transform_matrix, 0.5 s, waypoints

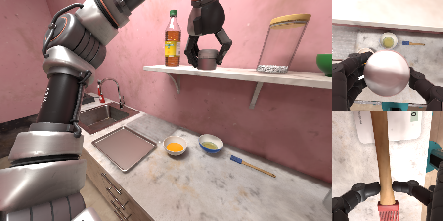R 436 -255 279, 3 0 -100, -100 1 -3, 16, tips 0 -19 129, 23 87 141, 0 14 130, -23 78 145. L 542 204 623, 52 0 -85, 0 -100 0, 56, tips 0 36 145, 23 -31 147, 0 -38 147, -23 -32 147. Base. Head 37 25. Camera 123 56 636, 72 55 -43, 61 -80 0
right matrix: -0.007 -1.000 0.025 0.436 -1.000 0.007 -0.001 -0.255 0.001 -0.025 -1.000 0.279; gripper: 0.016; thumb: 0.000 -0.019 0.129; index: 0.023 0.087 0.141; middle: 0.000 0.014 0.130; ring: -0.023 0.078 0.145
left matrix: 0.855 0.004 0.519 0.542 0.002 -1.000 0.004 0.204 0.519 -0.003 -0.855 0.623; gripper: 0.056; thumb: 0.000 0.036 0.145; index: 0.023 -0.031 0.147; middle: 0.000 -0.038 0.147; ring: -0.023 -0.032 0.147
base: 0.000 0.000 0.000
head: 0.651 0.439

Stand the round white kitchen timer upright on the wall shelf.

right matrix: -0.007 -1.000 0.025 0.436 -1.000 0.007 0.000 -0.255 0.000 -0.025 -1.000 0.279; gripper: 0.001; thumb: 0.000 -0.016 0.127; index: 0.023 0.088 0.140; middle: 0.000 0.008 0.127
left matrix: 0.850 0.006 0.526 0.654 0.003 -1.000 0.007 0.198 0.526 -0.004 -0.850 0.645; gripper: 0.041; thumb: 0.000 0.016 0.140; index: 0.023 -0.020 0.145; middle: 0.000 -0.028 0.146; ring: -0.023 -0.021 0.145
